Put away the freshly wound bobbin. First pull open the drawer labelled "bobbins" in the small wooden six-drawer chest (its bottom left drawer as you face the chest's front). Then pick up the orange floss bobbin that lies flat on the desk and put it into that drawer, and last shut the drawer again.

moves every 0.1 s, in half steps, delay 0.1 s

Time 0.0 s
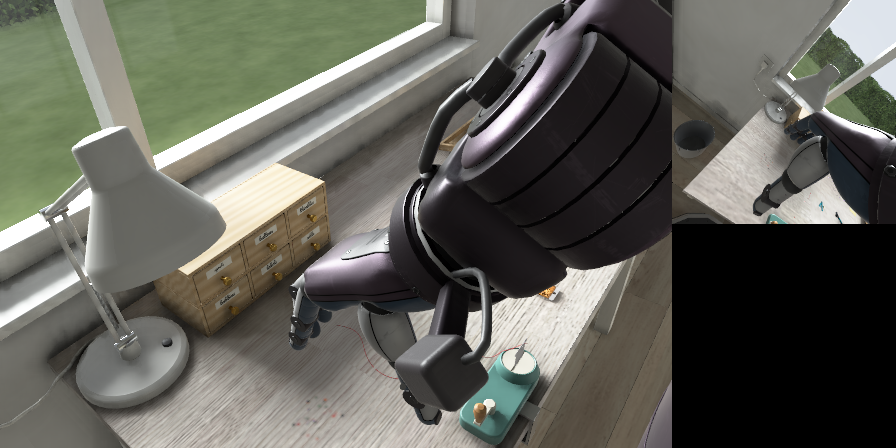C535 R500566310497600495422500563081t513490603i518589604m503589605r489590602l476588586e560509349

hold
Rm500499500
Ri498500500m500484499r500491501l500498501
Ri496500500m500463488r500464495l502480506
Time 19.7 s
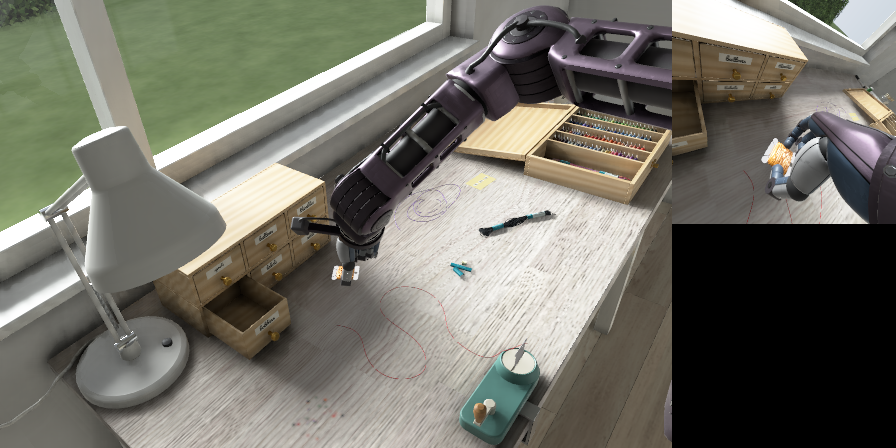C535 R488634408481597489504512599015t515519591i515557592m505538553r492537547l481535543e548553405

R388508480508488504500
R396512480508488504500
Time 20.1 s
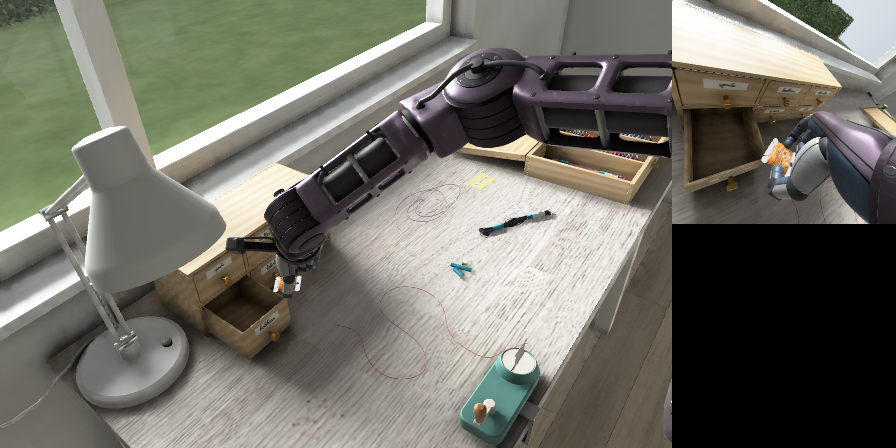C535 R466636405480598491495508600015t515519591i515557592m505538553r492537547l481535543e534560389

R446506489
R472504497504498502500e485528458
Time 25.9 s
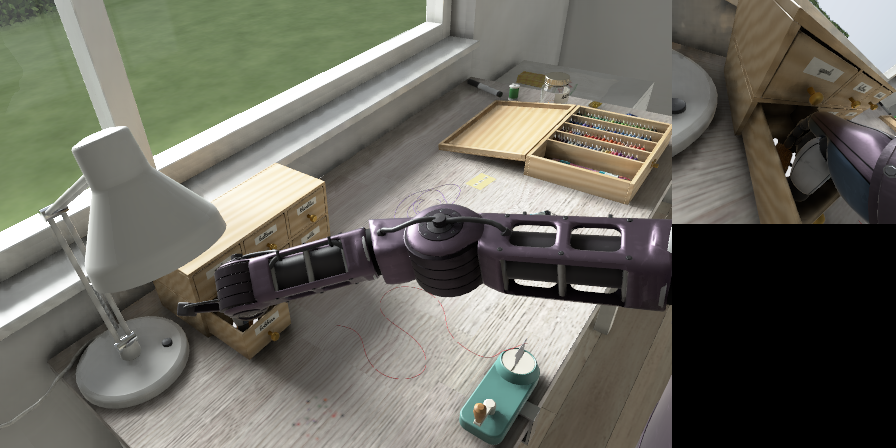C535 R451655404482598498494501600018t515517591i514559592m505538553r492537547l481535542e526595376

R506468496t500499500i500503500m500499503r500498502l501499502
R506450496
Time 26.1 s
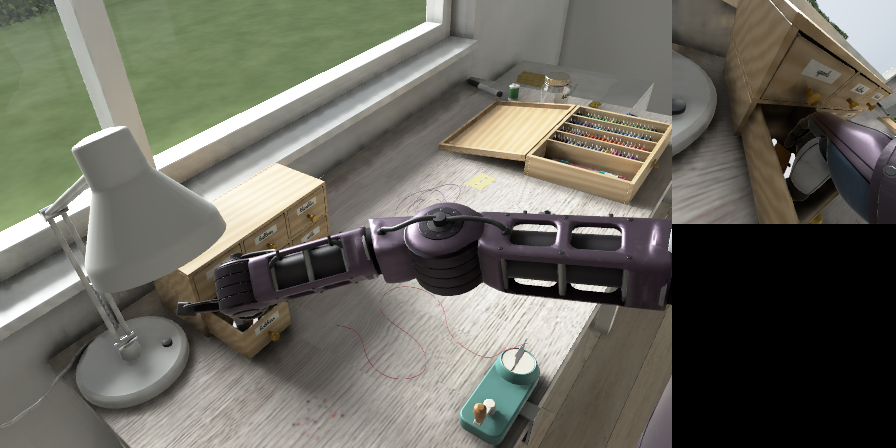C535 R451653404482598499494500600022t514515591i514561592m505538553r492536547l481535542e527593378

R508440496r500499502
R516436494500502504500l500500501e519450540
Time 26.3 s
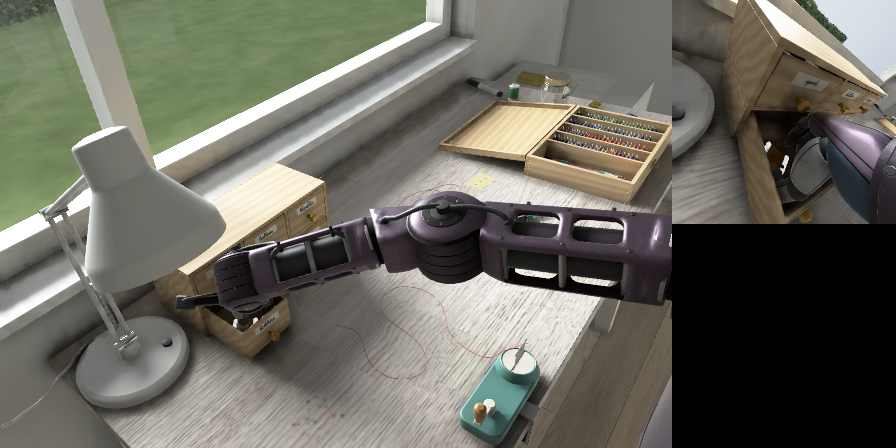C535 R452648404482598499494500600021t514516591i514562592m505537555r492535549l482534544e528590381

R526442486498504508500i499500500m500500503r500500503l500499503e527440550
R532456483498506510500t499501499m500500504r500499504
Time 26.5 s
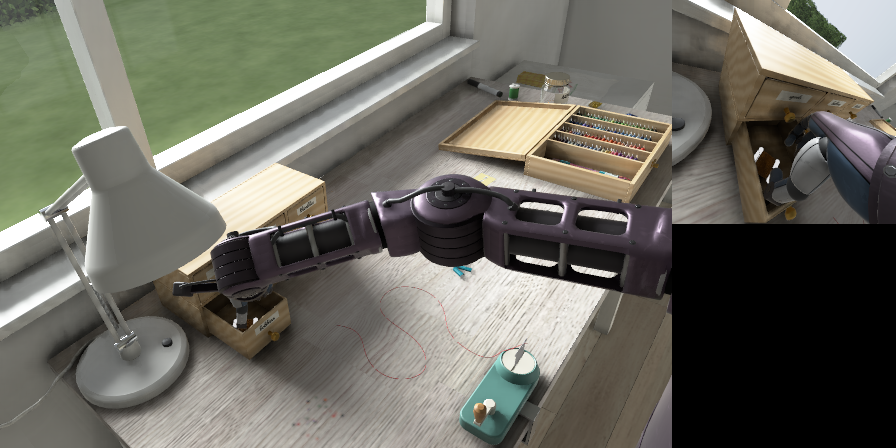C535 R453644403481598499494500600021t514516591i514562592m505537556r492535549l482534544e529587383

R530474485498506508500m500500505l500500503e523458532
R518490490r500499503l500500502e512470514
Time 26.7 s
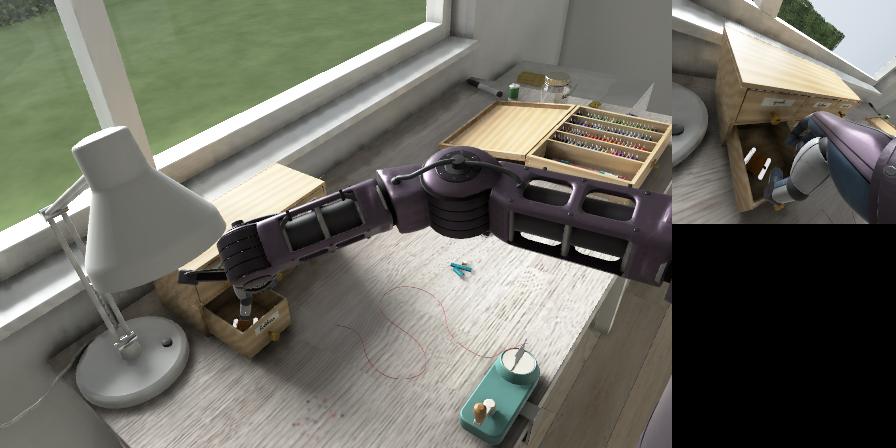C535 R456638401477597499496500600021t514516591i514562592m505537559r492534552l482533547e533580389

Rm500500503l500500502e506486504
R502498498500500500500r500500502
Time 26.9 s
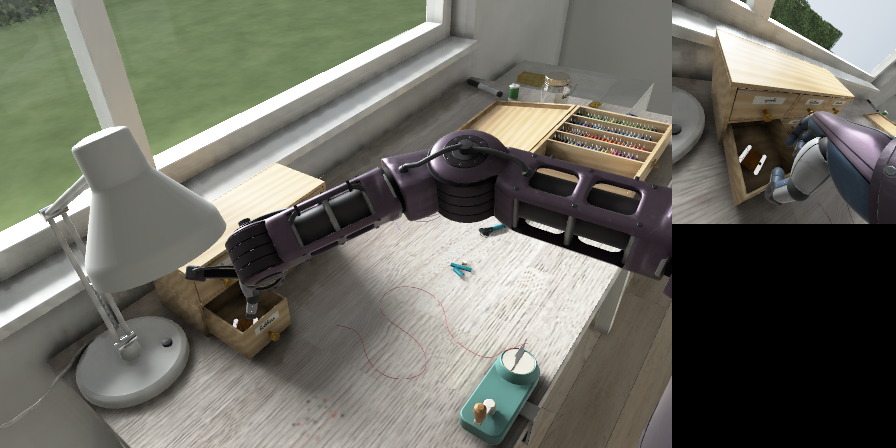C535 R458637401475597499497500600021t513517590i513562592m505537561r492534554l482533548e533578390

Rl500500501
Rl500500501
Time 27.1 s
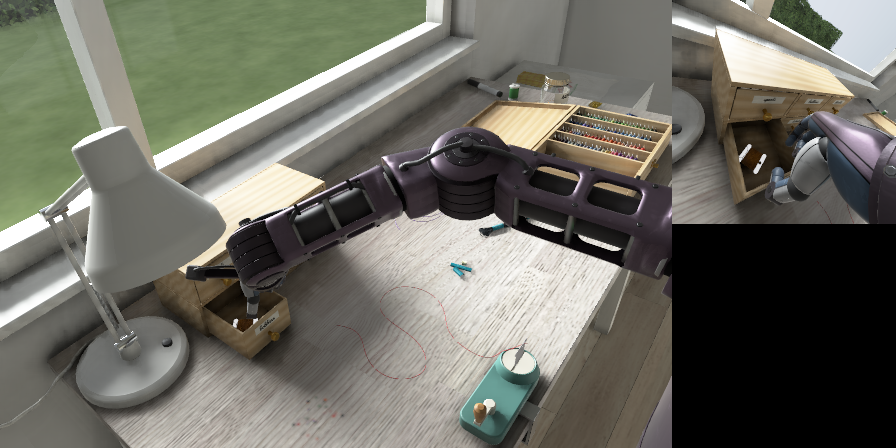C535 R458638401475597499497500600020t513517590i513562592m505537562r492534555l482533549e533578390

R508498490498502504500
R524500478494506510500e516482520
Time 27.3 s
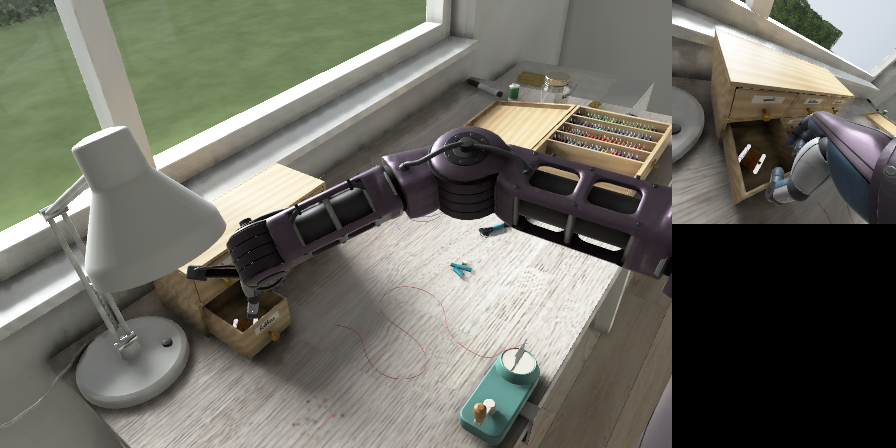C535 R458637401475597499497500600020t513517590i513562592m505537562r492534555l482533549e533578390

R543504463490512518500e529470531
R559510453486516522500
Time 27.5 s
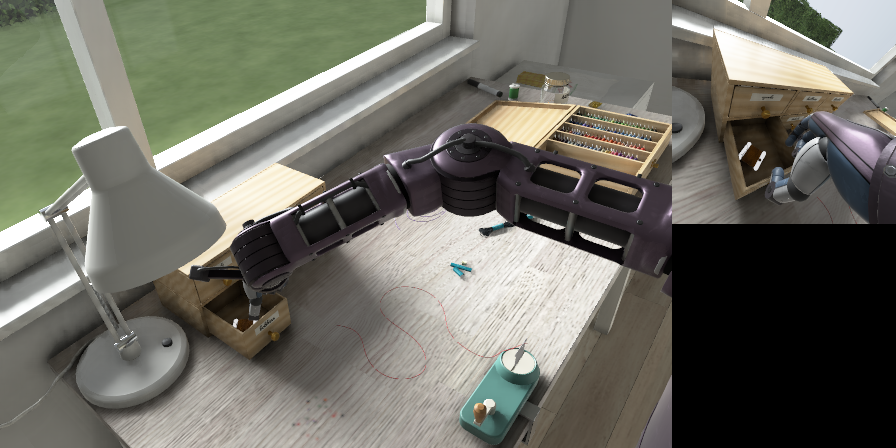C535 R460638398471596497500503600020t513517590i513562592m505537562r492534555l482533550e536575393

R553530455486518526500
R533558469490518526500
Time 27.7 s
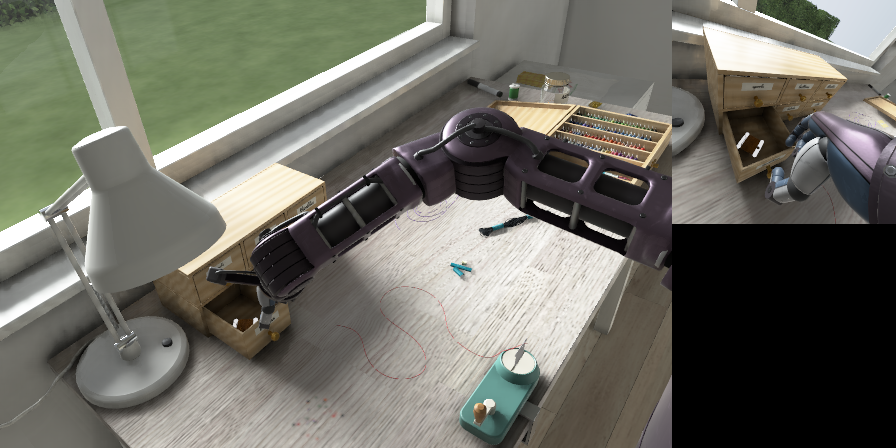C535 R466639393463593495505507600020t513517590i513562592m505537562r492534555l482533550e540575397

R504568494496516524500
R472550519502510518500
